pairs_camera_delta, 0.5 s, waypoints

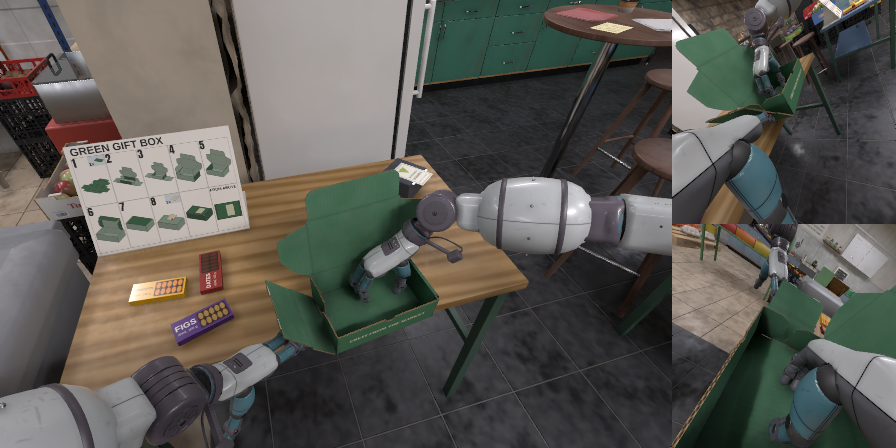R 110 163 853, 1 73 68, -98 14 -13, 55, tips 21 20 153, 30 96 155, 6 96 154. L -142 329 685, 3 70 71, -56 60 -57, 119, tips 24 37 141, 40 -177 120, 6 -190 125. Base. Camera 1505, -1 -73 -68

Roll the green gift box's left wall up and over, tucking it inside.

R: position x=+2 y=+14 z=+11 rotation rx=+0.0 ry=-1.2 rz=+0.3 grip=-2 thumb thumb_x=-2 thumb_y=+1 thumb_z=+0 index index_x=+1 index_y=-1 index_z=+0 middle middle_x=+0 middle_y=+0 middle_z=+0 | L: position x=-18 y=-45 z=+18 rotation rx=-1.9 ry=+9.8 rz=+10.9 grip=-1 thumb thumb_x=-1 thumb_y=+1 thumb_z=-1 index index_x=-6 index_y=+0 index_z=+1 middle middle_x=+0 middle_y=+0 middle_z=+0 | base forward=+0 left=+0 turn_left=+0.0
